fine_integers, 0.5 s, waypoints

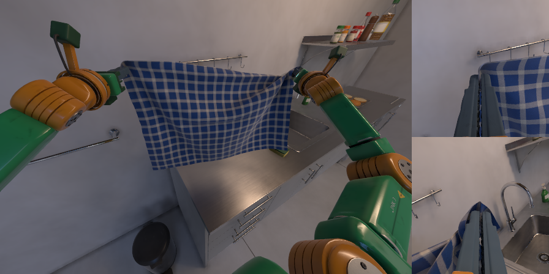R 435 -618 1386, 72 -69 -3, -64 -65 -41, 2. L 591 -53 1425, 89 -45 -2, -45 -89 -1, 2. Head -30 38. Camera 129 -47 1514, 68 -39 -62, -50 -87 0
43547,-61844,138568,17426,-11717,20029,218,59115,-5349,142485,19860,-4806,19475,194,-5235,6635

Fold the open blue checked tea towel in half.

50281,-61949,133272,17749,-12116,18811,0,65244,-5098,139655,19669,-4895,19446,294,-5232,6634
